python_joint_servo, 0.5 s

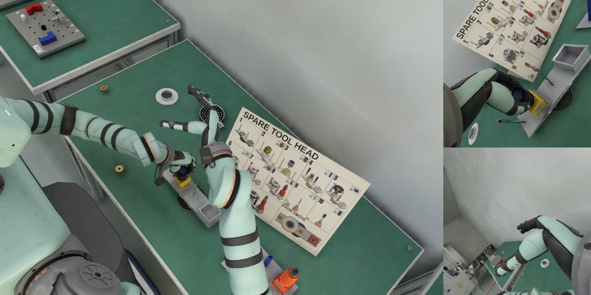R joints 43 56 -16 129 -93 36 -112, 377 -57 517, -31 95 -2, 95 31 9, 81, tips 13 -10 103, 18 89 104, 3 90 105. L joints 40 19 -54 107 45 -105 89, 431 -3 111, 0 0 -100, -98 22 0, 28, tips 14 -19 104, 20 -59 106, 6 -59 105. Torso joints 326. Base. Camera 92 -428 1080, 42 36 -83, 75 -66 10
right.servo_j([0.748, 0.985, -0.284, 2.253, -1.621, 0.629, -1.958])
right.gripper.move(0.081)
right.move_thumb(0.013, -0.010, 0.103)
right.move_index(0.018, 0.089, 0.104)
right.move_middle(0.003, 0.090, 0.105)
left.servo_j([0.699, 0.339, -0.936, 1.859, 0.782, -1.830, 1.554])
left.gripper.move(0.028)
left.move_thumb(0.014, -0.019, 0.104)
left.move_index(0.020, -0.059, 0.106)
left.move_middle(0.006, -0.059, 0.105)
torso.move(0.326)
base.move(0.000, 0.000, 0.000)

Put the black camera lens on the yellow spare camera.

right.servo_j([0.748, 0.985, -0.283, 2.252, -1.620, 0.629, -1.959])
left.servo_j([0.846, 0.570, -1.027, 1.797, 1.144, -1.206, 0.599])
left.gripper.move(0.013)
left.move_thumb(0.013, -0.031, 0.102)
left.move_index(0.019, -0.052, 0.104)
left.move_middle(0.006, -0.052, 0.103)
base.move(0.000, 0.000, 0.001)
